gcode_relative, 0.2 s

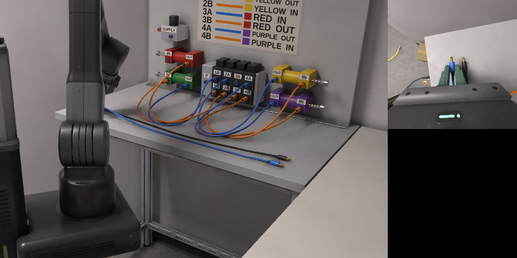R 193 487 46, -24 44 -86, 88 47 0, 12. Base. Camera -150 -1106 565, 39 85 -36, 91 -41 4

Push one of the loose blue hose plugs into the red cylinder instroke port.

G91 G1 X16.4 Y5.6 Z24.1 A0.0 B0.0 C-7.6 S0.2
